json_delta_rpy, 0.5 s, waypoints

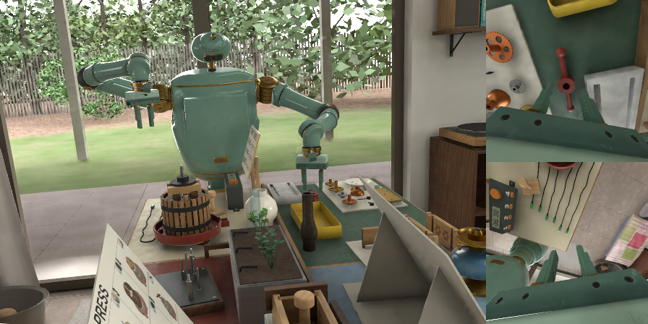R 420 -286 1133, -1 0 -100, 49 -87 0, 36. L 516 301 857, 0 0 -100, -48 -88 0, 48. Base. Camera 2055 -171 1332, -97 14 -22, 15 99 -7

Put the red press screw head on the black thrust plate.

{"right": {"position": {"x": -0.2, "y": -0.1, "z": 0.1}}, "left": {"position": {"x": -0.8, "y": -0.6, "z": -38.4}, "rotation": {"roll": 0.1, "pitch": 0.0, "yaw": 0.1}}, "base": {"forward": 0.1, "left": 0.2, "turn_left": 0.0}}
